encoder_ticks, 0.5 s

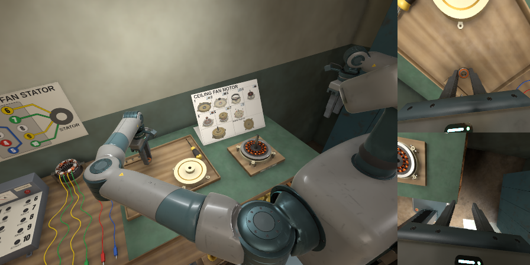R joints 99 85 -79 126 -77 106 -137, 398 -469 223, 0 0 -100, 0 -100 0, 52. L joints 87 44 -92 71 -91 85 -98, 719 390 58, 0 0 -100, -82 58 0, 34. Torso joints 654. Base. Camera -31 391 775, 72 -29 -63, -43 -90 -8
3180,3018,1147,3484,1170,3250,486,52,3037,2548,999,2854,1013,3014,932,34,654,0,0,2048

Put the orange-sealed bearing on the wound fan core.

3178,3019,1146,3484,1168,3248,485,52,3068,2514,1002,3045,1021,3047,1155,29,656,0,0,2048
